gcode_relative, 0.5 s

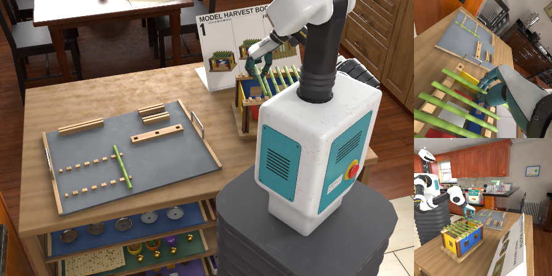R 474 -437 199, 0 0 -100, 62 78 0, 8, tips 14 36 124, 24 58 126, 7 58 126, -10 42 58, -22 41 52. Base. Camera -403 656 1076, 56 -53 -64, -70 -71 -2

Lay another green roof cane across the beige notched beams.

G91 G1 X0.7 Y0.1 Z-0.2 A0.0 B0.0 C0.0 S0.0
M100 (base) 0.0 0.0 -1.0
